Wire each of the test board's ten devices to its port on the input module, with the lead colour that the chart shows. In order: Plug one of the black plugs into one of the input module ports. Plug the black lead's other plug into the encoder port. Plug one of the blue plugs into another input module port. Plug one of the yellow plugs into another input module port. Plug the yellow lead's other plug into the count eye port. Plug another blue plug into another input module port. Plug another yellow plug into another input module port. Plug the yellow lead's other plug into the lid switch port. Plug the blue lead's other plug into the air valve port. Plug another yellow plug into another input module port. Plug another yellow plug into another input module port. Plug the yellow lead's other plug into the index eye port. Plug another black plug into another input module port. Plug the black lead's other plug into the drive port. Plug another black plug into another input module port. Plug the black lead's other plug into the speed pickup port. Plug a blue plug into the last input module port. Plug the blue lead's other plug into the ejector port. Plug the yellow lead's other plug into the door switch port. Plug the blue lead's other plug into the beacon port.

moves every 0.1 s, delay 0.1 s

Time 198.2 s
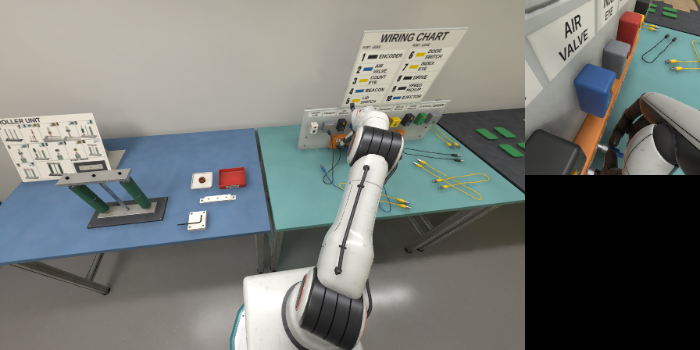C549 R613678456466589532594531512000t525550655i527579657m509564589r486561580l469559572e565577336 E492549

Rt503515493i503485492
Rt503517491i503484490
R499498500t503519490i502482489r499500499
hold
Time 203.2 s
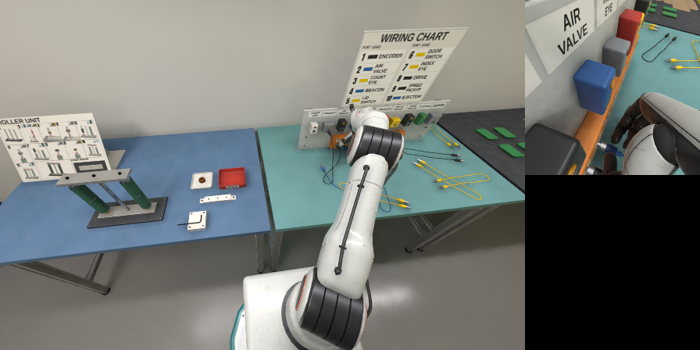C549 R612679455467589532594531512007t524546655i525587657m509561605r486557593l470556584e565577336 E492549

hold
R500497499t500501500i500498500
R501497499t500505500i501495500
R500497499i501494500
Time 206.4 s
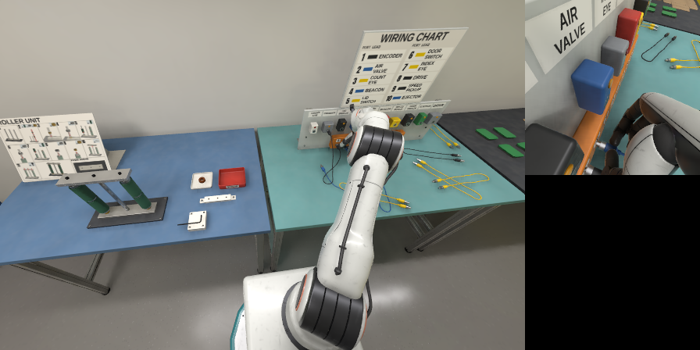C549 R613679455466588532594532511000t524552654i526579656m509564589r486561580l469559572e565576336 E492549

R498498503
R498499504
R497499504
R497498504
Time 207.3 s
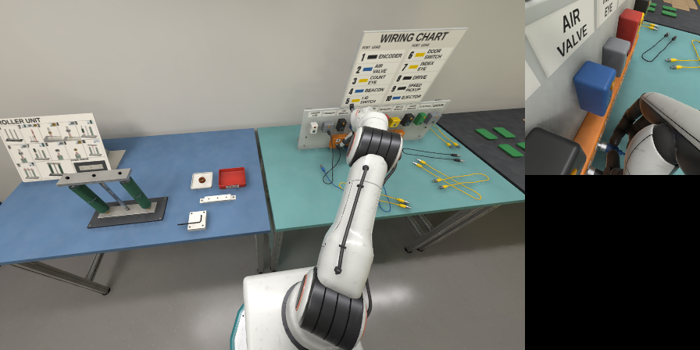C549 R613679456466588532594532511000t522552654i526580656m509564589r486561580l469559572e565578337 E492549

R497499506
hold
Rt505516492
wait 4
R496498506
hold
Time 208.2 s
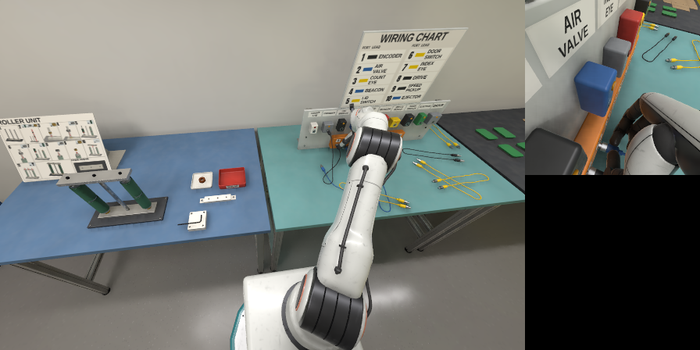C549 R613679456466588533594532511000t521552653i526580656m509564589r486561580l469559572e565578337 E492549

hold
hold
R497499506
hold
R496499506
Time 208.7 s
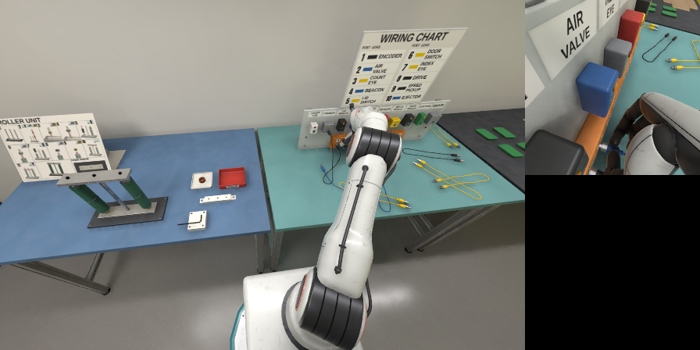C549 R613679457467588533594532511000t520552653i526579656m509564589r486561580l469559572e565578338 E492549

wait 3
R496499506
hold
hold
R496498507
hold
R496498507
R496498507
R496498508
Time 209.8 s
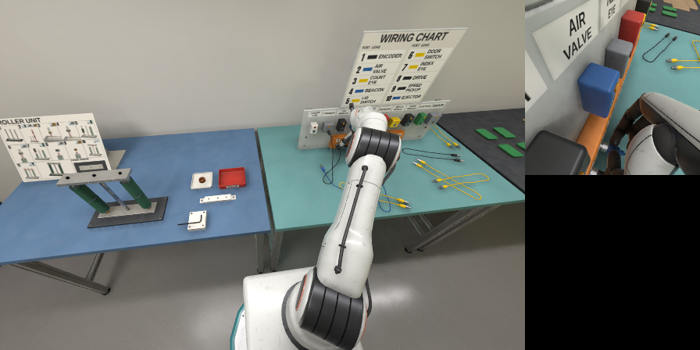C549 R612679457466588532594532511000t520552653i526580656m509564589r486561580l469559572e565579338 E492549

hold
hold
R496498506
R496498507
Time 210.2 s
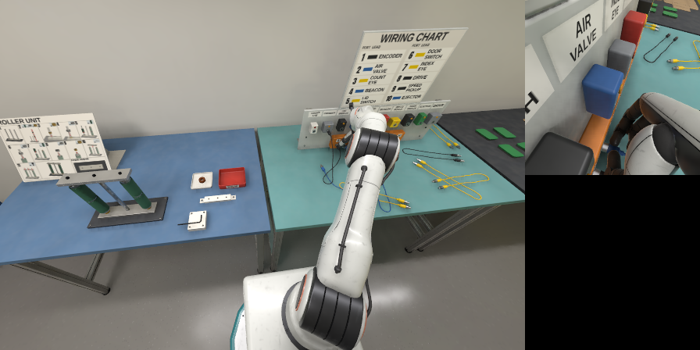C549 R612679458467588532594532511000t520552653i526580656m509564589r486561580l469559572e565580338 E492549

hold
R496498507
hold
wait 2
R497498503
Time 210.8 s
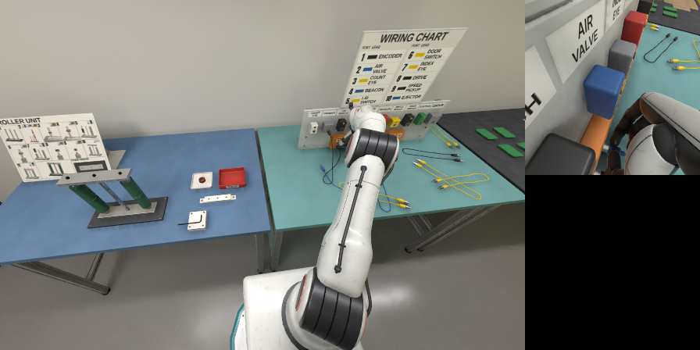C549 R612679458466588532594532511000t520552653i526580656m509564589r486561580l469559572e565580339 E492549

R497498500
R498499498
R498499496
R498498495
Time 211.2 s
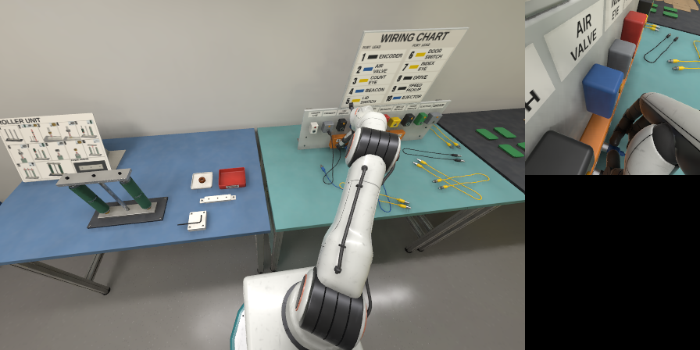C549 R612679457467588533594531511000t522552654i526580657m509564589r486561580l469559572e564578337 E492549

R499498495
R499499496
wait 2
R499499497
hold
R499498499t502517492
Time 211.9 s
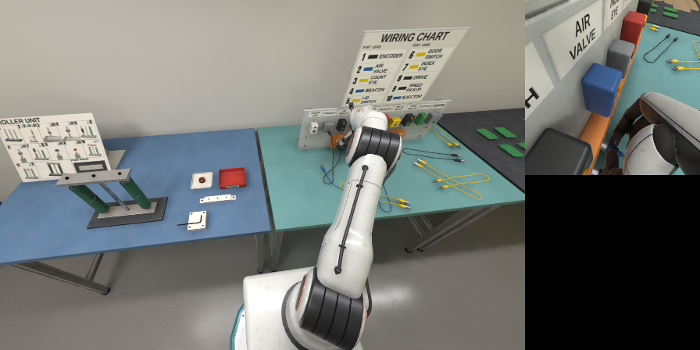C549 R612678456467589532594531512000t523552654i526580657m509564589r486561580l469559572e564578337 E492549

hold
hold
R499499498
R499499499
hold
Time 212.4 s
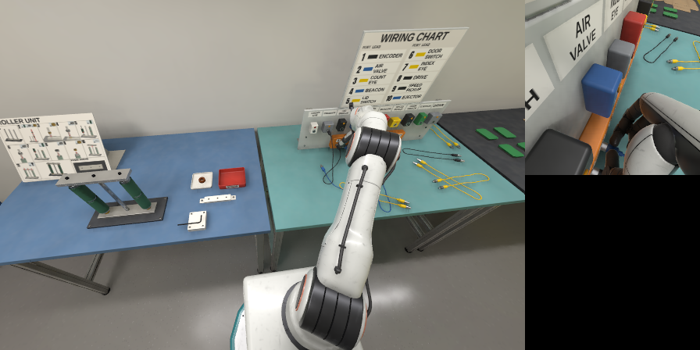C549 R612678457467589532594531511000t523552654i526580657m509564589r486561580l469559572e564578337 E492549

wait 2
Rt501512494i502487493
Rt501503498i501496498
Rt500499500i500501500
Rt500498500
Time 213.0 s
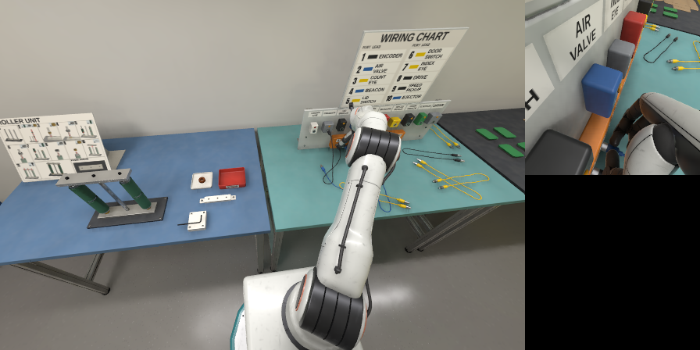C549 R612678457466589532594531511000t522551654i526580657m509564589r486561580l469559572e564578337 E492549

Rt500498500i500502500
Rt500497500i500502500
Rt500494500i499507499m500499503r500499502l500499502
Rt501493500i498510499m500499508l500498505
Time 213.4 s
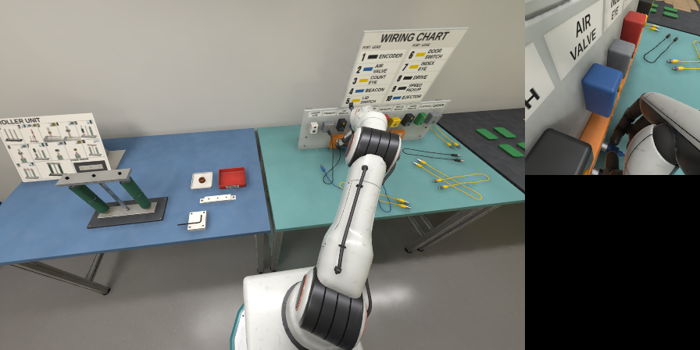C549 R612678457466589532594532512005t522548654i526584657m509564590r486561580l469559573e564578337 E492549

Ri499507500m500499508r500497509l500498504
R500498499m500500509r500498506l501498507
Rt501500501i500499500m499499508l501500505
Rm499499507r500500503l500500504
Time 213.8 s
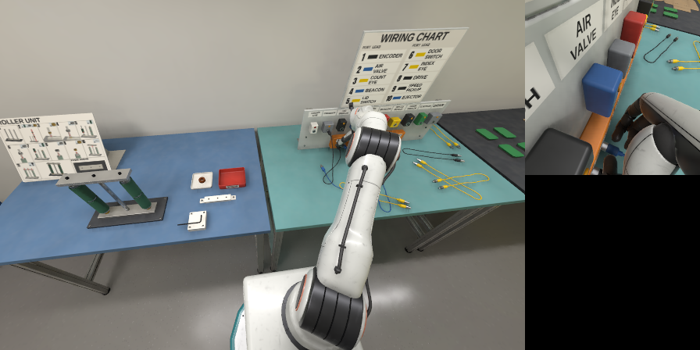C549 R612678457466589532594531512014t523542654i525591657m509563600r486558587l469556579e564578337 E492549

Rm500500503l500500502
Rm500500502r500500503l500500502
Rr500500503l501500502
Rr500500503l501499502
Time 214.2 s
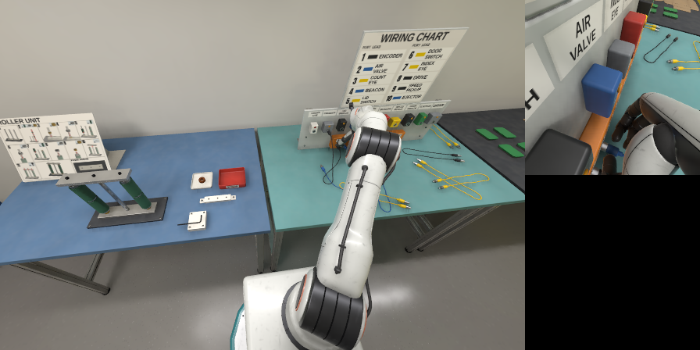C549 R612678457466589532594531512012t524543655i525591657m509561605r486558591l469557583e565578337 E492549

hold
Rr500499502
hold
R499496498
R500488493
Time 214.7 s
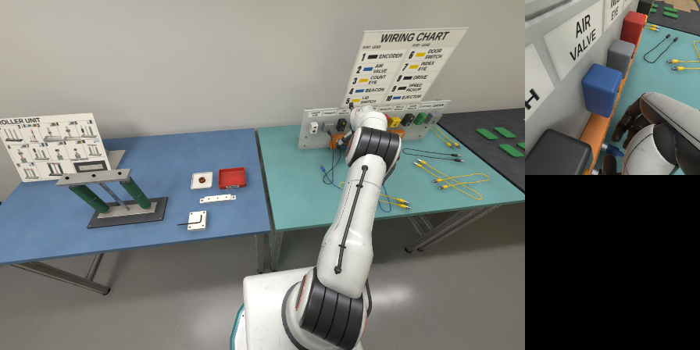C549 R612678457466589532594531512012t524543655i525591657m509561605r486557594l470556584e564578337 E492549

R501480485500501499500
R500478472500506497500
R499481463500510495500
R497486461500513493500
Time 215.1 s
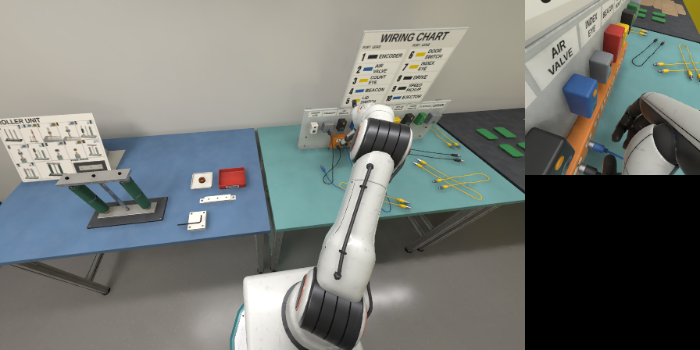C549 R613670446473589536596527504012t524543655i525591657m509561605r486557594l470556584e561565329 E492549

R496491462499515492500
R496494465499516492500
R497496467498516493500
R497499471498516495500
